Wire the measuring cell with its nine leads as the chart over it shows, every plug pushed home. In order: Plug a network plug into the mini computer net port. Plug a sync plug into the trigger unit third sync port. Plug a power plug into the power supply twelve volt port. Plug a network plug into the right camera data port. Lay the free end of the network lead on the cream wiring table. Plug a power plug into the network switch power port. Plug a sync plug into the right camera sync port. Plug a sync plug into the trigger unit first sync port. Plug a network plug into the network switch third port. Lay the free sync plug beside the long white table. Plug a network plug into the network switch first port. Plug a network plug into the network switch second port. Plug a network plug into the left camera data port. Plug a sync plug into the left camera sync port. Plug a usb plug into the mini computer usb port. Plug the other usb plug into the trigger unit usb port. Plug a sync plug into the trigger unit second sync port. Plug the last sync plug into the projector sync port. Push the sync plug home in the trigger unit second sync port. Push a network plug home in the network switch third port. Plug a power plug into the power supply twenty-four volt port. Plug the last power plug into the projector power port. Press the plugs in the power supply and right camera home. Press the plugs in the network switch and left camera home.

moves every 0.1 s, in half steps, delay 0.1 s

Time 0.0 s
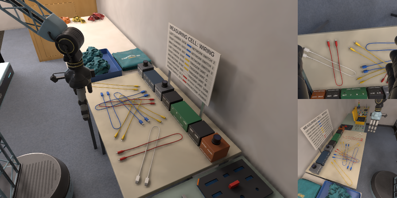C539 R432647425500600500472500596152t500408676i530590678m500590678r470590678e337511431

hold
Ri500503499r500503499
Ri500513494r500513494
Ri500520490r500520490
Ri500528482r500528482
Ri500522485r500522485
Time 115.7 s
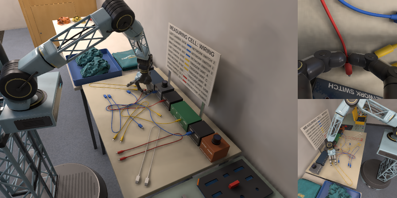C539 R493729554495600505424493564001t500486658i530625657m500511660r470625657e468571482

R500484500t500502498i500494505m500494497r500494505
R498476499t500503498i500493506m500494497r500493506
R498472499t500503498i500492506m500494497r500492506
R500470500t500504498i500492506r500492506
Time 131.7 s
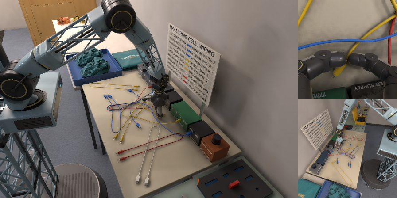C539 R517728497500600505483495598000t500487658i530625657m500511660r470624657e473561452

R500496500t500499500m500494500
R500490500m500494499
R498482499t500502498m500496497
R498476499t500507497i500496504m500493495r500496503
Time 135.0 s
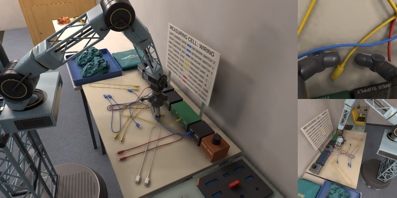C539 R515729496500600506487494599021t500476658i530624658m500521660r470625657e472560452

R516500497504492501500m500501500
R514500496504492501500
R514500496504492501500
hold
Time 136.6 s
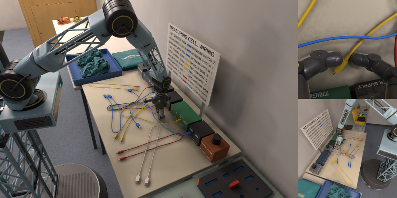C539 R519729495499600509479491597011t500481658i530624658m500515660r470625657e475562445

Rt500504500m500495500
Rt500499500m500495500
Rt500501499i500500499m500496498r500498501
Rt500503498i500496503m500495497r500493506
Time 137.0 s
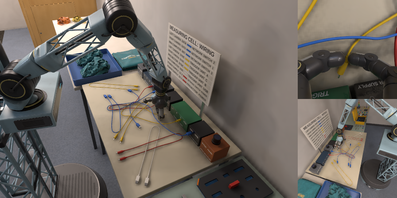C539 R519729495499600509479491597003t500484658i530624658m500510661r470625657e475562445

Ri500493506r500493506
R500496500i500494505r500492506
R500492500t500503499i500496503m500497499r500492506
R501484498t500503499i500496503m500496498r500492506
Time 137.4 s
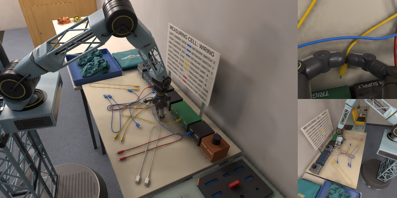C539 R519729495499600509479491597000t500485657i530615665m500508659r470619662e474562445

R501476498t500504498i500496502m500495497r500492505
R500470500t500505498i500498501m500494497r500492505
R500470500t500504499i500498501m500495498r500492505
R500480500t500503499m500496498r500492505
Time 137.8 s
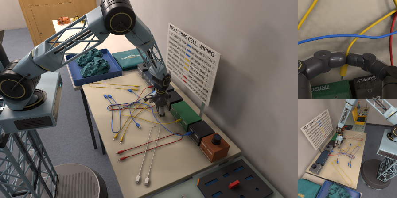C539 R519724495499600509479491597000t500486657i530607671m500508659r470609669e473559444

Ri500504497r500492504
Rm500495498r500493504
hold
Rt500504498m500494497r500496502
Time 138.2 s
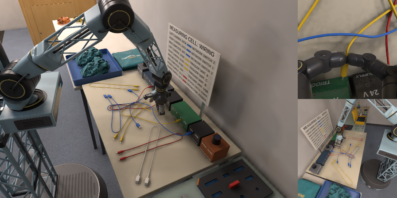C539 R519722495499600509479491597000t500486658i530604673m500508659r470601673e472557444

Ri500505497m500493496r500495502
Rt500505498
Rt500506497i500504497m500491495
Rm500490495r500496502
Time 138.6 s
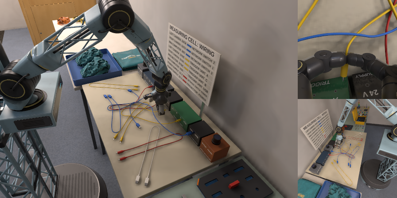C539 R519722495499600509479491597000t500487658i530606672m500507660r470599674e472558443

R500498500t500507496m500489494
R500486500i500497502
R497472501501496503500i500494503m500489493
R489450515505490504500
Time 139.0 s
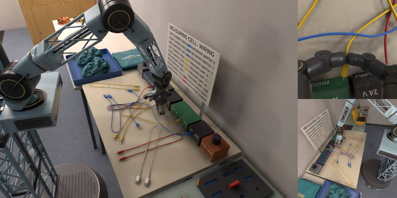C539 R519721495499600509479491597000t500487658i530607670m500507660r470598675e472557443

R477440533506486506500i500497502m500490494r500498501
R459450558508482509500i500496502m500489494
R444472579509478511500m500489493
R441492588511476512500i500499500
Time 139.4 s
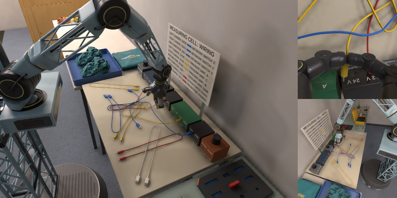C539 R514710501494599512471486595000t500487658i530602674m500507660r470595676e469552439

R446502590511476512500i500499500
R462520589509478511500i500498501m500490494
R480536582508482509500m500489494
R502548559506488508500i500496501m500490494
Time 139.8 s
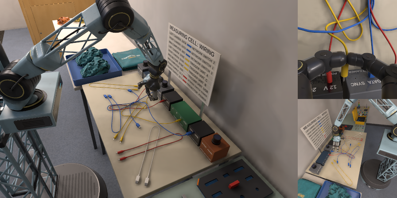C539 R504711519484597517457478587000t500487658i530599675m500507660r470595676e472558442

R521548534505492506500t500506497i500498501m500491495
R522536515i500498500m500490494
R516524509t500504498i500499500m500493497
R507510504i500499500m500494497
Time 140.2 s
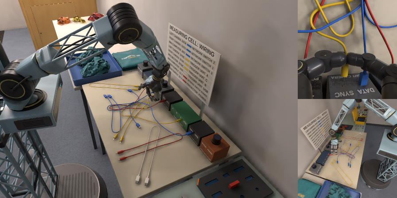C539 R506720528479596518452474584000t500487658i530595676m500507660r470594676e479570446

Ri500501500r500501499
R501500498i500502499r500502499
Ri500502499
R500498500
